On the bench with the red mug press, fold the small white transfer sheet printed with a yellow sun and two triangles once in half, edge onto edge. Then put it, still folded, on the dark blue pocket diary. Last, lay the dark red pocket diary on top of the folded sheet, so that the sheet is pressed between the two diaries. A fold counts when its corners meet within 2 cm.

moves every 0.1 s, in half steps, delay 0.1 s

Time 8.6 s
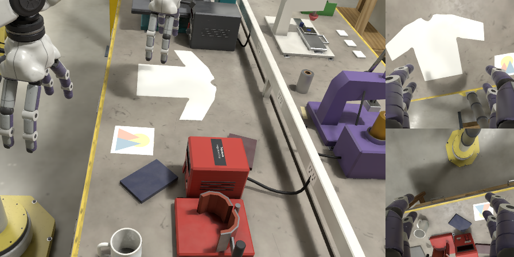C540 R421673454500600500514500599202t529383735i529616735m471616735r471384735e342620373 L496687601500600499485500401202t529617735i529383734m471383734r471617734e426619695

hold
R502504499499496498500
R505508497495488496500e494488502
R509516496494480495500e488476504
R511520495491474491500
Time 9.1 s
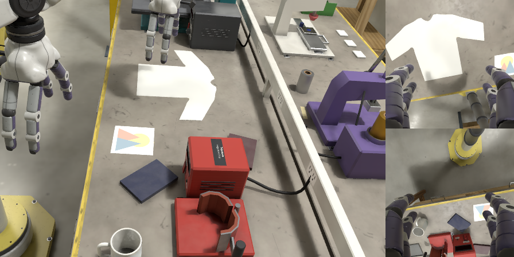C540 R422674454502600498508502600202t529383735i529616735m471616735r471384735e341619373 L496687601500600499485500401202t529617735i529383734m471383734r471617734e426619695

R511524492490470490500e491494494
R512526489489470488500
R513522491489470488500
R511524492490470490500
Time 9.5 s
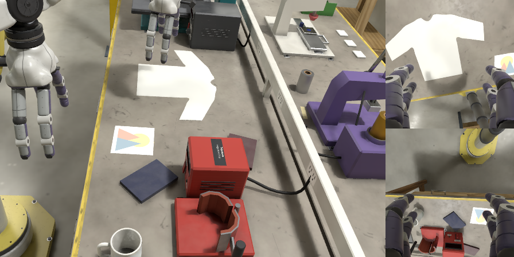C540 R425679452509599492486509599202t529383735i529616735m471616735r471384735e340617372 L496687601500600499485499401202t529617735i529383734m471383734r471617734e426619695

R511524492490472490500
R511526492490472490500
R510526490490470490500
R510526490490470490500
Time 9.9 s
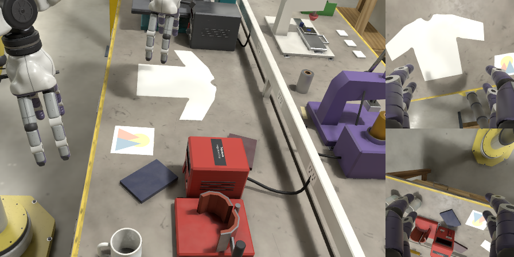C540 R428684450519598488466518592202t529383735i529616735m471616735r471384735e339619370 L496687601500600499485499401202t529617735i529383734m471383734r471617734e426619695

R512526489489470488500
R511524492489470488500
R511526492490470490500
R512526489490470490500
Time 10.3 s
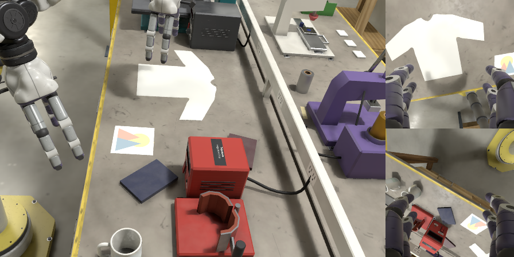C540 R431690448529595486447529580202t529383735i529616735m471616735r471384735e337623366 L496687601500600499485499401202t529617735i529383734m471383734r471617734e426619695

R514526488490470490500
R512526489490472490500e486534473
R510526490490472490500
R512526489491470491500
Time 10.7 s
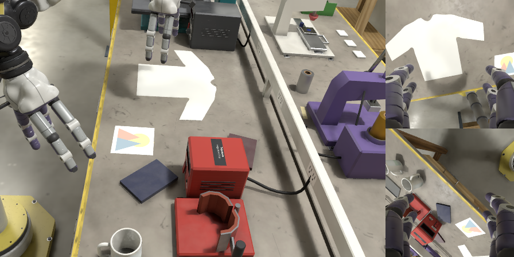C540 R434695446539591486433538564202t529383735i529616735m471616735r471384735e335628362 L496687601500600499485499401202t529617735i529383734m471383734r471617734e426619695

R512524489490470490500
R510526490492470489500
R511528488492470489500
R512528486490470490500
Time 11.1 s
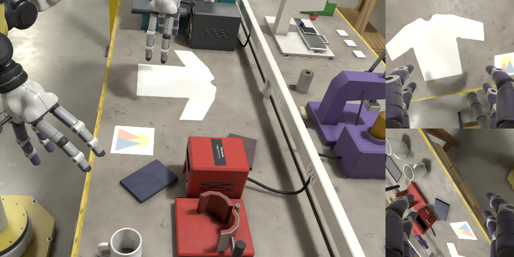C540 R437701444548587489424548544202t529383735i529617735m471616735r471384735e331634356 L496687601500600499485499401202t529617735i529383734m471383734r471617734e426619695

R512526486490470490500
R511526488493470490500
R512524486493472490500
R512528486490470490500
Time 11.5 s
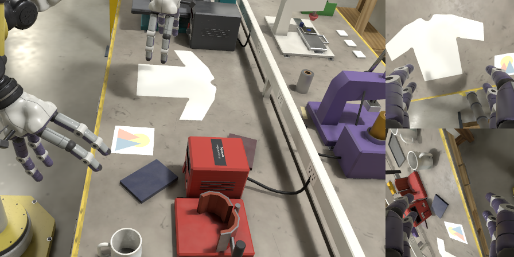C540 R440706441556583495420556522202t529383735i529616735m471616735r471384735e326640350 L496687601500600499485499401202t529617735i529383734m471383734r471617734e426619695

R512526489490470490500
R512526489492470489500
R511522488493474490500
R509518491497482492500
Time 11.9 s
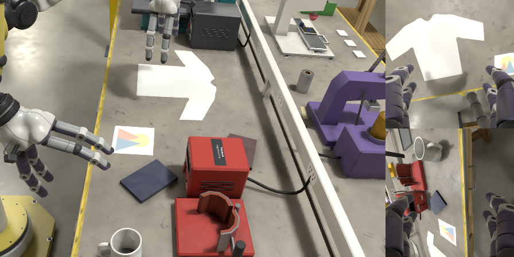C540 R444712439563578503422563497202t529383735i529617735m471616735r471384735e318649344 L496687601500600499485499401202t529617735i529383734m471383734r471617734e426619695

R505508497499490496500
R502504499
hold
hold
